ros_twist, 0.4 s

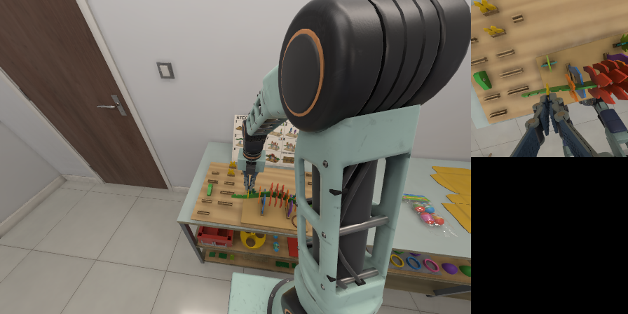R 414 137 189, 0 0 -100, -2 -100 0, 3. Base. Camera 2 145 736, 73 9 -68, 12 -99 0

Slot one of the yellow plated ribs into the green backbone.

twist: {linear: {x: 0.000, y: -0.001, z: -0.021}, angular: {x: 0.00, y: 0.00, z: 0.00}}
gripper: {position: 0.000}
cmd_vel: {linear: {x: 0.000, y: 0.000}, angular: {z: 0.000}}
